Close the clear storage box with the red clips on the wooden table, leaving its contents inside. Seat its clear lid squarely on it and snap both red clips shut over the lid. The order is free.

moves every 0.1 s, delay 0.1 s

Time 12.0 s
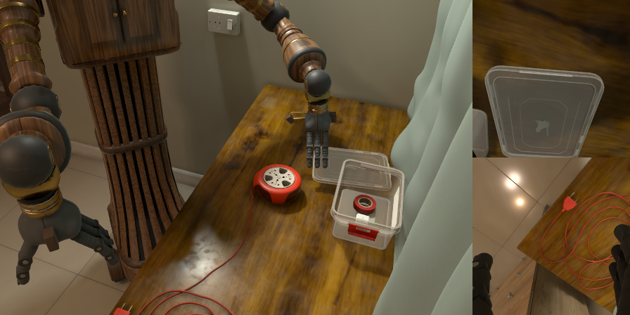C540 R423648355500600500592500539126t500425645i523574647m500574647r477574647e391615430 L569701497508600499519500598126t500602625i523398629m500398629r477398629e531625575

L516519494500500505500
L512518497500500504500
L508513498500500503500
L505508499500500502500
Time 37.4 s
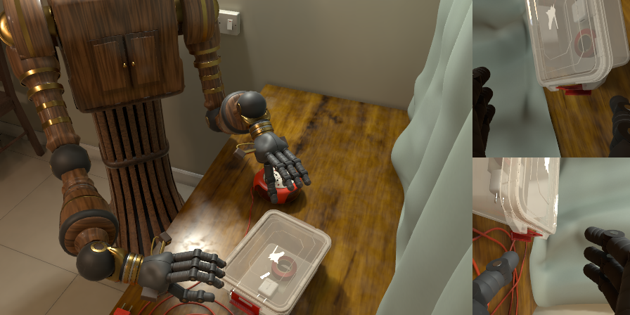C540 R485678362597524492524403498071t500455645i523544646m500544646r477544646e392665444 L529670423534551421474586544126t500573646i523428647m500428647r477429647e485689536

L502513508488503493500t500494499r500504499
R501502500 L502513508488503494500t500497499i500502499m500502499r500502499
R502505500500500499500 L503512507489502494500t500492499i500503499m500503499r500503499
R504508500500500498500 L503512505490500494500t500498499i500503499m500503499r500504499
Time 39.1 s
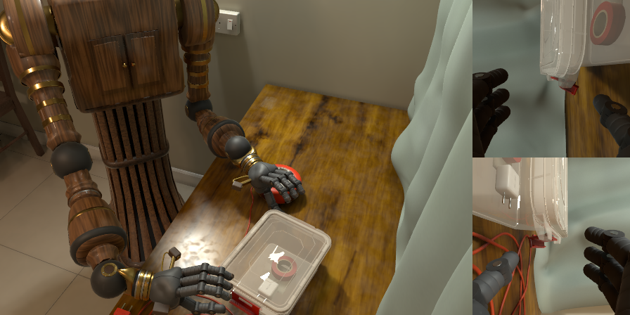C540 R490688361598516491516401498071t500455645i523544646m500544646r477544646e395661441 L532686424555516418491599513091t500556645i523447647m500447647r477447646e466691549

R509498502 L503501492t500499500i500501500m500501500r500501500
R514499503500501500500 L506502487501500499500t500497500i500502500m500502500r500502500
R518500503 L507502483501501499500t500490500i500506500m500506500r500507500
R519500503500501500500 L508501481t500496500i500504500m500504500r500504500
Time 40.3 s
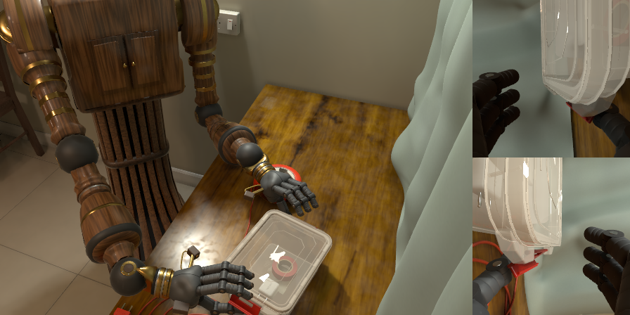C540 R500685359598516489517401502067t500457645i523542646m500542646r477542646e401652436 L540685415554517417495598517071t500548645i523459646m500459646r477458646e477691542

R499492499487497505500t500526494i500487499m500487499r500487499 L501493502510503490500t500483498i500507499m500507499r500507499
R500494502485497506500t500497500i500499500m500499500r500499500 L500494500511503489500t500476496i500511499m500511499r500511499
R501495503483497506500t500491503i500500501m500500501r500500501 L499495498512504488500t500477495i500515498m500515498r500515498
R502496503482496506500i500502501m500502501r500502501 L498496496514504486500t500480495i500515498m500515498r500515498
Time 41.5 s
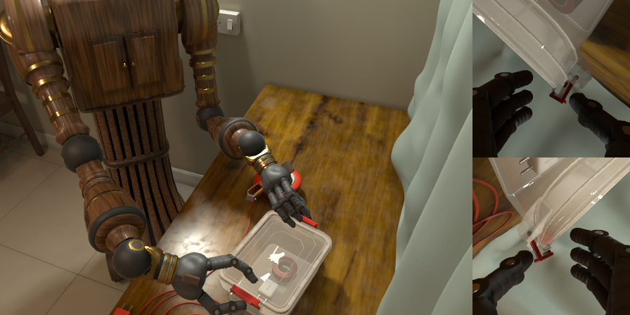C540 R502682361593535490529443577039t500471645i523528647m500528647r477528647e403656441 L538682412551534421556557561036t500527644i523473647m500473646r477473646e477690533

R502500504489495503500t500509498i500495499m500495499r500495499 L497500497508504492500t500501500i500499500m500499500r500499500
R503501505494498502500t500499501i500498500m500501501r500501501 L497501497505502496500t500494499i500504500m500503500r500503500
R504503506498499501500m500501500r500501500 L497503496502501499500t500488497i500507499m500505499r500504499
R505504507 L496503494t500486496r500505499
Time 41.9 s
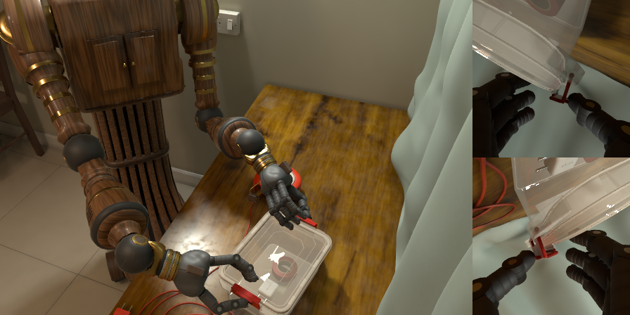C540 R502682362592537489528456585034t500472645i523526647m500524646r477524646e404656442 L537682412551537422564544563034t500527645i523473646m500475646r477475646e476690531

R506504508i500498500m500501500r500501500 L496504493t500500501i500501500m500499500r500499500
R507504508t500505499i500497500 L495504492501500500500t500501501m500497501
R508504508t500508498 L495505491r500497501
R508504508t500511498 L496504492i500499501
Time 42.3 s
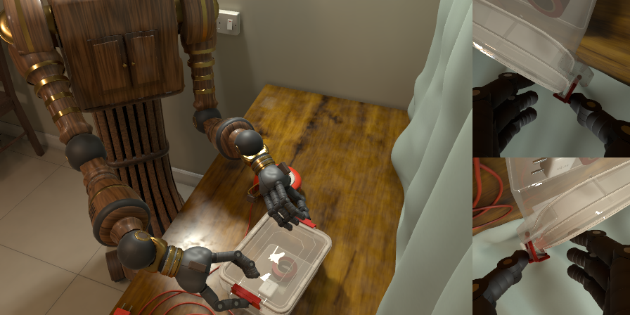C540 R503682364592537489528456585042t500465646i523526646m500525646r477525646e405657443 L536682410551537422564543563038t500532646i523475646m500476646r477476646e474689528

R508504509t500513498i500497500 L497504494t500492499
R508503508t500515497 L498504494t500489498i500501501
R507503508t500517497 Lt500487497
Rt500520496i500497500 Lt500485497i500503500
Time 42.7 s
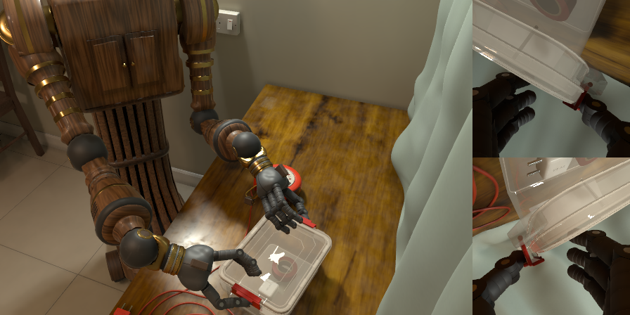C540 R503681365592537489528456585044t500463646i523526646m500525646r477525646e405658444 L535682409551537423564543563043t500536646i523473647m500476646r477475646e473689527

R507504507t500522495i500497500 Lt500483497
Rt500524495 Lt500481496
Rt500525494i500496500 Lt500480496i500504500
Rt500527493 Lt500478495
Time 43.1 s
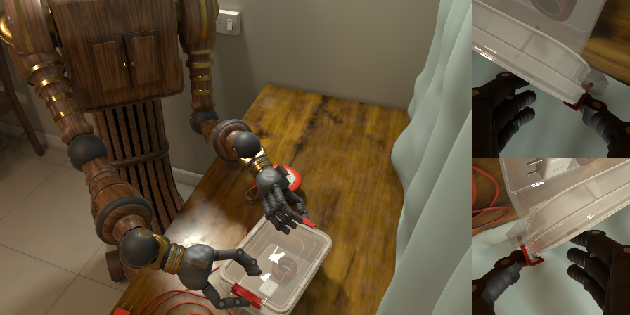C540 R503682365592537489528456585043t500464646i523526646m500525646r477525646e405658444 L535682409551537423564543563042t500536646i523473647m500476646r477475646e473689527

Rt500528493 L498503495t500476495i500505500
R508504508t500530492 L498503494t500475494
R509503510t500531491 L497503493t500473493i500506499
Rt500531491i500494500 L496503493t500472493
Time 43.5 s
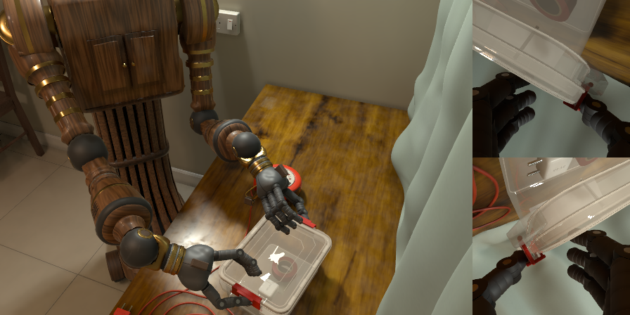C540 R503682365592537489528456585041t500466646i523526647m500525646r477525646e405658444 L535682408551538423564543563042t500535646i523473647m500476646r477475646e473689527

R510504511t500532490 L496503492t500470492i500507499
Rt500533489 Lt500469491
Rt500535489 Lt500467490
Rt500535488 Lt500466489i500507499
Ri500493500 Lt500464488i500508499
Rt500535488 Lt500463488
Rt500536487i500492500
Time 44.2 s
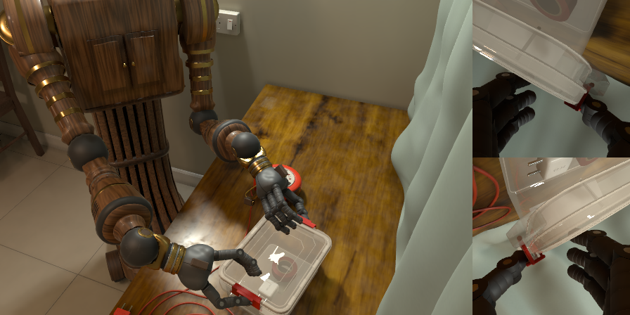C540 R503682365592537488529456585041t500466646i523527647m500525646r477525646e405658445 L535682408551538423564543564042t500535646i523473647m500476646r477475646e472689527

Lt500463487i500509499
Rt500536486 Lt500462487
Ri500491499 Lt500462486i500510499
Rt500536486
R509503511t500529488i500499499m500508500r500508500 L497503493t500470489i500502499m500491500r500492500
R507504508t500521492i500509500m500516500r500516500 L499504496t500478492i500491500m500482500r500483500
R505504504t500517493i500514500m500517500r500517500 L501504500t500481493i500488500m500483500r500483500
R503503501t500513495i500514500 L502503503t500485494i500487500m500488500
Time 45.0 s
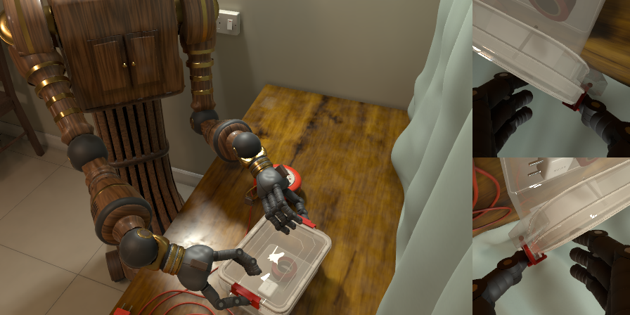C540 R503682365592538489528456585047t500469644i523532647m500534647r477534647e405658444 L535682409551538423564543563049t500532644i523468647m500465647r477466647e474690528

R500501498t500509497i500512499 L503501504t500490496i500489499
R498499497t500504499i500509499 L504499505t500495498i500492499
R497499496t500501500i500500499m500499500r500499500 L504499506i500497499m500501500r500502500
Rt500490502i500502500m500504500r500504500 Lt500509502i500497500m500496500r500496500
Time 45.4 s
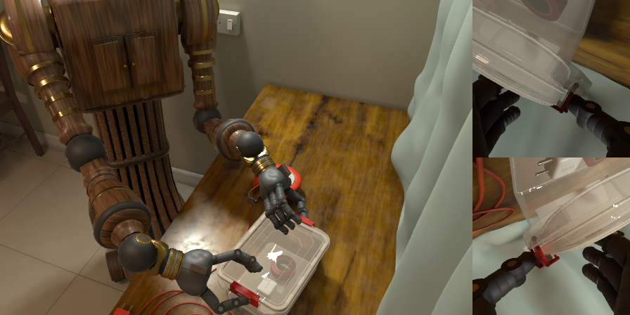C540 R503683363592537490527456585049t500476641i523546646m500542647r477542647e404656442 L537683411551538422564543563049t500524641i523455646m500458647r477458646e476690531

Rt500484503 Lt500514503
R499500500t500480503i500502500 Lt500520504i500499501r500496500
Rt500483502 Lt500518503
Lt500513501
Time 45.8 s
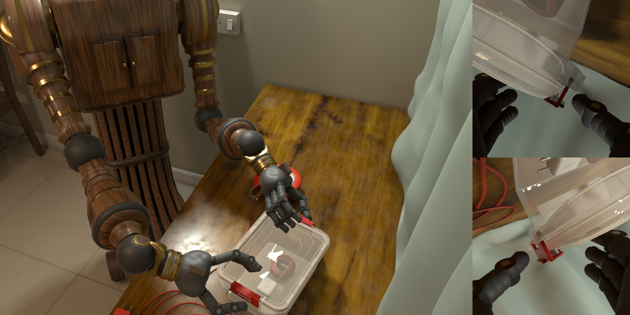C540 R502683362592537490527456585067t500461644i523546646m500546647r477546647e404656441 L538683412551538422564543563066t500538644i523454646m500454647r477454647e476690531

hold
hold
L500499501
R499497501 L499497501
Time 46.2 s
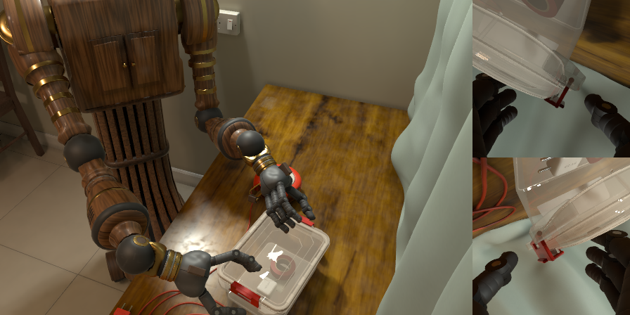C540 R502683362592537490527456585075t500453645i523546646m500546647r477546647e404656441 L538683412551538422564543563075t500547645i523454647m500454647r477454647e476690531

R498494502t500499500 L498494501
R496489503 L497489502
R495484504 L496485503
R494481505 L495481503
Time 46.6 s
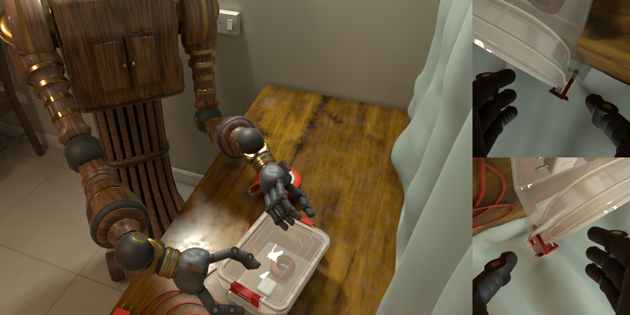C540 R501679363592537490527456585075t500453645i523546646m500546647r477546647e403658443 L537679412551538422564543563076t500547645i523454647m500454647r477454647e475690530

R494480505 L495480504
R496483503 L495484503
R497489502 L497489502500500501500t500505500i500495500m500495500r500495500
R495494502501501499500 L499494500501498503500t500513500i500487500m500487500r500487500
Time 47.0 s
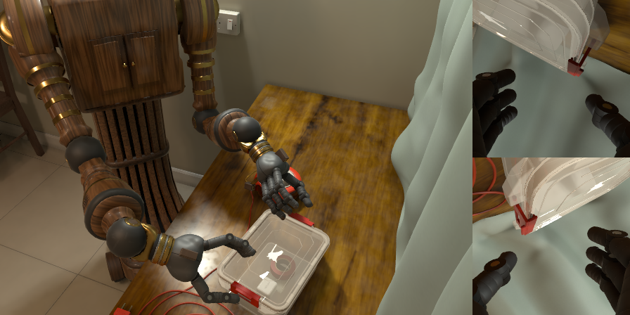C540 R499672365592537490527456585075t500453645i523546646m500546647r477546647e403660445 L534672414551538422564544563076t500547645i523454647m500454647r477454647e474689528

R492496503503501499500 L501496498502495506500t500520500i500482500m500482500r500482500
R486495505506502498500 L502495497504492510500t500525500i500476499m500480500r500479500
R481492506508503497500 L503495497506489513500t500528495i500472494m500476495r500475495
R477491508509503496500 L503494496506488516500t500528488i500471487m500470487r500470487
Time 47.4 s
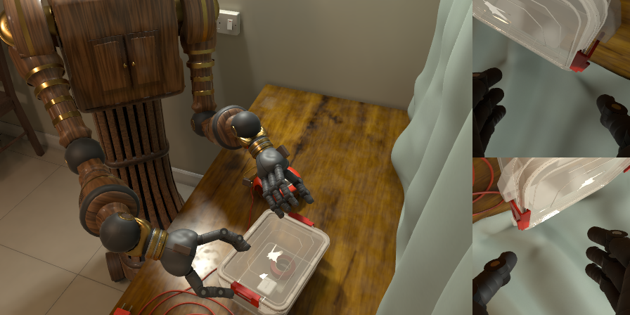C540 R494669367593536490529449581075t500453645i523546646m500546647r477546647e399664448 L535670413552547429553548571117t500568646i523432647m500434647r477434647e474687518

R476490508510503496500 L504493495506487517500t500529480i500470482m500469483r500468482
R478491508510503496500 L504494495507486518500t500523482m500476485
R481492506508503497500 L504494495507487518500t500516487i500487491m500486491r500486491
R486495505506502498500 L504493496507487516500
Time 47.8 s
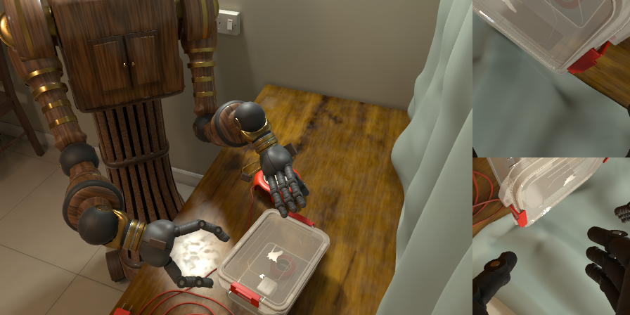C540 R484665370594532490529437572075t500453645i523546646m500546647r477546647e393670451 L537668411550567445524550583126t500597630i523400630m500402631r477401631e480680503

R491496503504501498500 L504494496507487516500
L502496493506487516500
L498499489505486516500
L493503485505484515500
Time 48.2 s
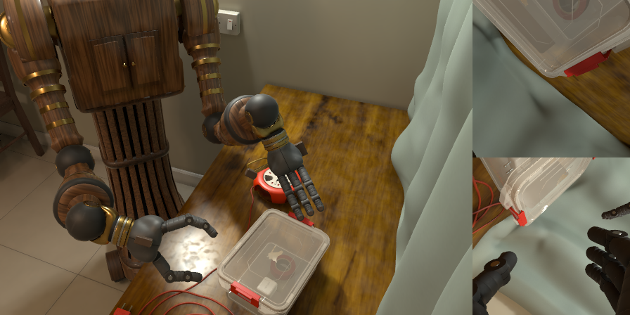C540 R480664371595531490529433568075t500453645i523546646m500546647r477546647e391671451 L538667408541583462494544589126t500602625i523398629m500398629r477397628e488670491

L489505482505482513500
L488506481505483512500
L488506481505484512500
L487507481504483512500
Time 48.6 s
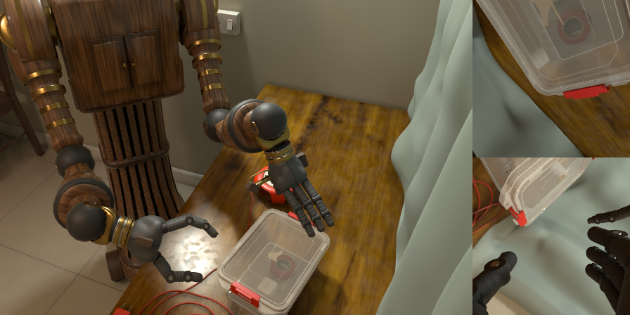C540 R480664371595531490529433568075t500453645i523546646m500546647r477546647e391671451 L533669401531593479462532587126t500602625i523398629m500398629r477397628e488659479

L487507480504482512500
L487507480504482513500
L488507480504482513500
L489507482504483512500
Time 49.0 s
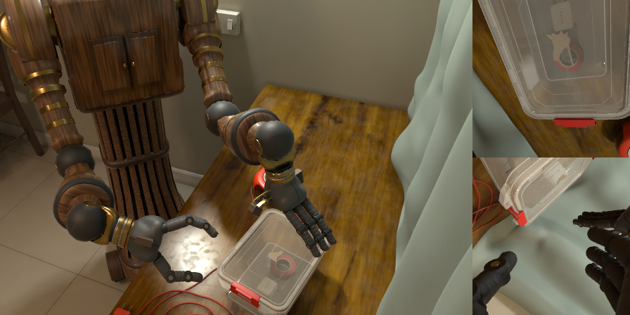C540 R480664371595531490529433568075t500453645i523546646m500546647r477546647e391671451 L527673392516598492435516574126t500602625i523398629m500398629r477397628e492646470

L490506484503485511500
L492505488502489508500
L495503492502493505500
L498501497501496503500
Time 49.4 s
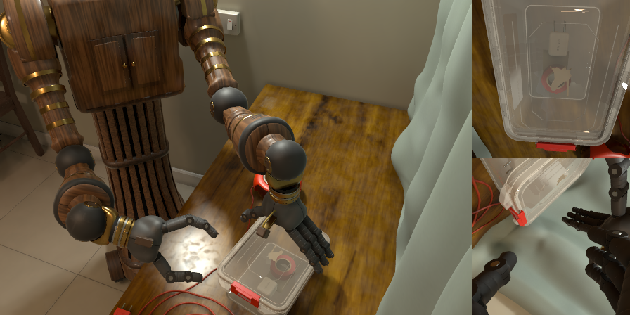C540 R481664371595531490529433568075t500453645i523546646m500546647r477546647e391671451 L523676386503600500419502559126t500602625i523398629m500398629r477397628e495633465

hold
hold
L499500501
L497504502
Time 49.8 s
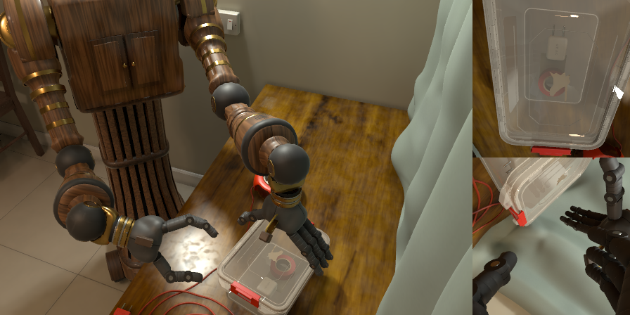C540 R481664371595531490529433568075t500453645i523546646m500546647r477546647e391671451 L523676385501600500418501557126t500602625i523398629m500398629r477397628e495633465

L496510503
L496515505
L496518505
L497518503
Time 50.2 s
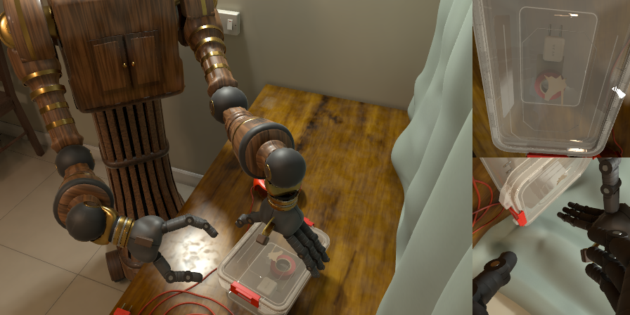C540 R481664371595531490529433568075t500453645i523546646m500546647r477546647e391671451 L521681387501600500418501557126t500602625i523398629m500398629r477397628e493639467

L499516501
L500513501
L500509501
hold
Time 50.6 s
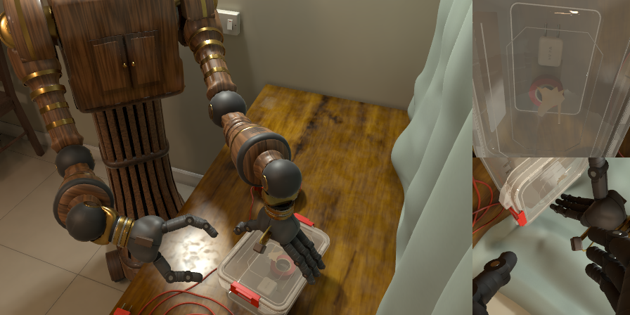C540 R480664371595531490529433568075t500453645i523546646m500546647r477546647e391671451 L520688387501600500418501557126t500602625i523398629m500398629r477397628e493641468

L500500500
hold
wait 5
Lt500495505i500506504m500506504r500506504
hold
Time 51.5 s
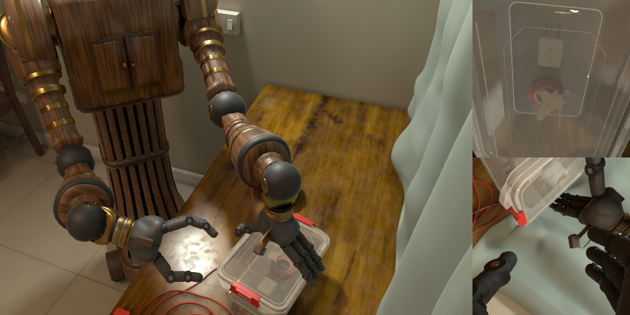C540 R481664371595531490529433568075t500453645i523546646m500546647r477546647e391671451 L520688387501600500418501557126t500602626i523399630m500399629r477398629e493641468

hold
Lt500494505i500499499m500499499r500499499
Lt500497502i500501500m500501500r500501500
Lt500493505i500504503m500503503r500503503
Lt500489507i500507505m500506505r500506504
Lt500488508m500506505
Lm500507504
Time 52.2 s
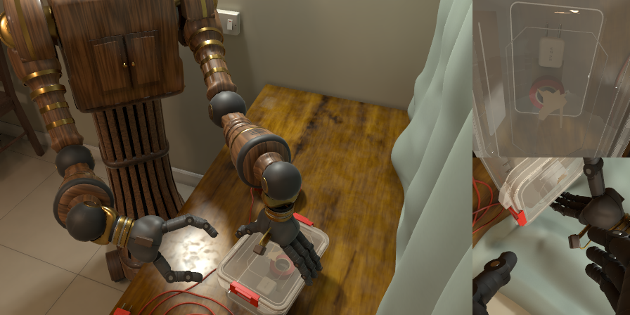C540 R480664371595531490529433568075t500453645i523546646m500546647r477546647e391671451 L520688387501600500418501557126t500597630i523404633m500403633r477403633e493641468

Li500506504
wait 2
L503500503i500507504
L507500506
L513501510500498500500
